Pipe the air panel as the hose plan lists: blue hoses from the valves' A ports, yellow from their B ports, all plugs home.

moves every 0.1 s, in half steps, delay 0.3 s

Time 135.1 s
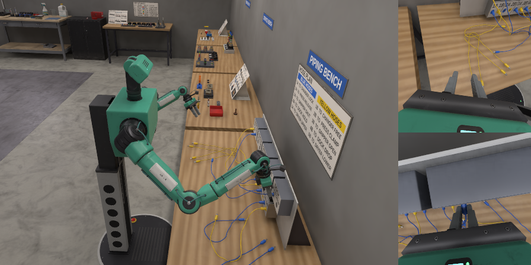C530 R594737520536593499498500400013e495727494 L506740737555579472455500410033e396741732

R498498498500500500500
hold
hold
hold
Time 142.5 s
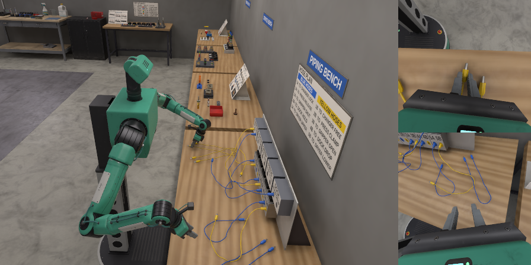C530 R501740462556579526542500409033e393742471 L495789710459591507518500598013e440717753

L539448433502460500500e552504485
L545464415504448502500e560520475
L546474409504444502500e560522471
L544478407502444500500e557522469
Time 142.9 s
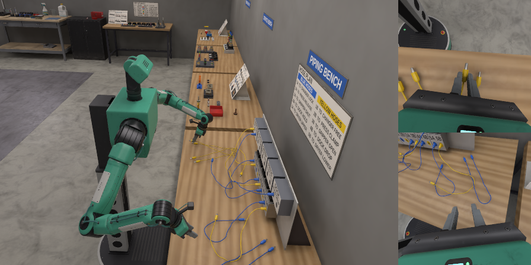C530 R501740462556579526542500409033e393742472 L501774702458591502502499600013e448713753

L544476407502444500500e551528465
L544478409504444500500
L548476409504444502500
L548478411502444502500
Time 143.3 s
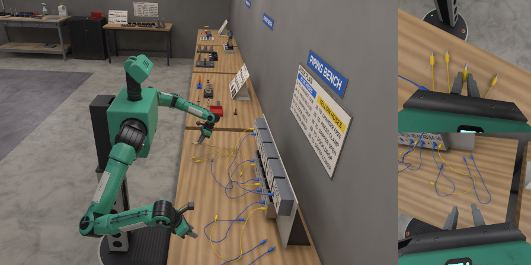C530 R502740462556579526542500409033e393742472 L510770685459591489467496594013e460718746

L550476411502442502500
L550478411502444502500
L550476411502444502500
L548476411502444502500
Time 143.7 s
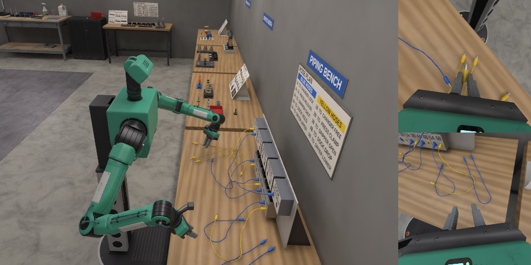C530 R501740462556579526542500409033e393742472 L521765666465590476432493573013e470725737

L549476413502444504500
L550476411502442504500
L551478413500442504500
L549484415500444502500
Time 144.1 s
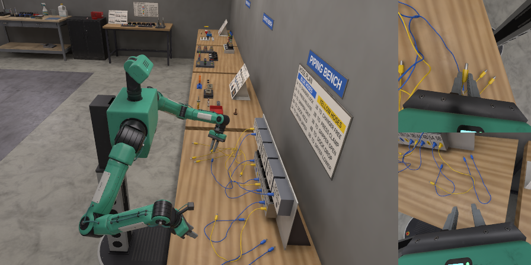C530 R501740462556579526542500409033e393742472 L534760645477590464407489534013e479731725

L549490415500444502500
L549492413500444502500
L551494413498444504500
L551496415498444504500
